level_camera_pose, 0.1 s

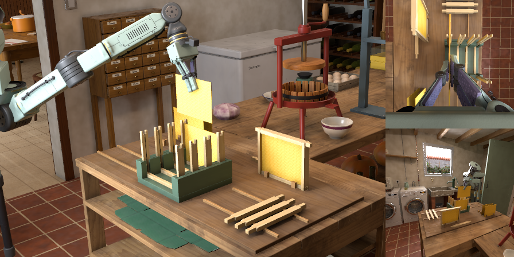R -18 441 1783, 26 91 -33, -78 0 -63, 1. Base. Camera 1583, -2 31 95, 100 5 0
R496610696526591467422500437001 B500500500

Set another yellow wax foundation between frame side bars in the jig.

R492609685526591467422499437000
